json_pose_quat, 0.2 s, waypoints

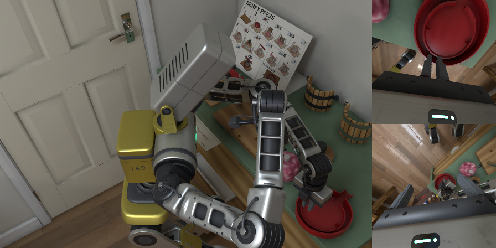R 301 -160 371, 0 0 -100, 0 100 0, 110. L 457 -122 75, 0 0 -100, 62 -79 0, 12. Base. Camera 166 -804 1198, -7 69 -72, 100 1 -9
{"right": {"position": [0.301, -0.160, 0.371], "rotation": [0.000, 0.000, -1.000, 0.000], "gripper": 0.110}, "left": {"position": [0.457, -0.122, 0.075], "rotation": [0.001, 0.945, 0.326, 0.000], "gripper": 0.012}, "base": [0.000, 0.000, 0.000]}

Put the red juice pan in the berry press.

{"left": {"position": [0.449, -0.124, 0.075], "rotation": [0.001, 0.884, 0.467, 0.000]}}
